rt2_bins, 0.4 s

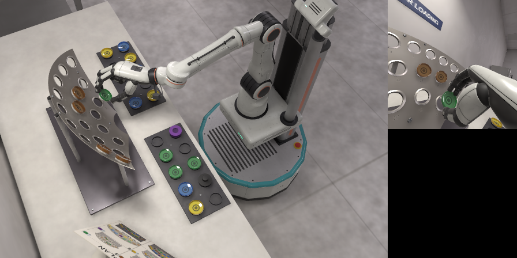R 726 -93 1018, 66 -19 -73, 46 -66 59, 45, tips 22 32 176, 34 99 178, 9 98 178, -14 60 79, -31 60 72. Base. Camera 887 903 2254, -26 -47 -84, -88 48 0

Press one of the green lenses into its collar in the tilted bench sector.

0 134 129 123 127 125 128 198 128 128 128 128 128 128 128 128 128 128 128 128 128 128 128 128 128 128
